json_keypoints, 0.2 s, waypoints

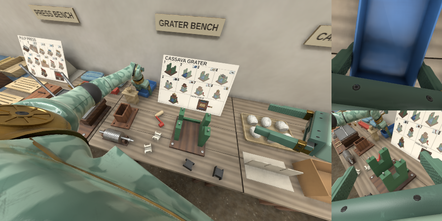R 444 -104 1079, 22 92 -34, 97 -25 -6, 110. L 572 508 782, 25 3 -97, 15 -99 1, 94. Base. Camera 141 41 1337, 52 34 -79, 55 -84 0
{"right": {"points": [418.6, -213.8, 1119.9, 381.5, -87.9, 1082.7, 507.3, -120.1, 1075.5]}, "left": {"points": [542.8, 504.3, 898.6, 580.8, 451.6, 782.8, 563.9, 563.9, 781.8]}, "base": [0.0, 0.0, 0.000]}

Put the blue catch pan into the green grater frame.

{"right": {"points": [417.8, -213.8, 1120.2, 380.8, -87.8, 1083.0, 506.5, -120.1, 1075.9]}, "left": {"points": [525.8, 493.5, 1028.5, 563.2, 445.7, 912.8, 547.8, 548.1, 911.8]}, "base": [0.2, 0.1, 0.000]}
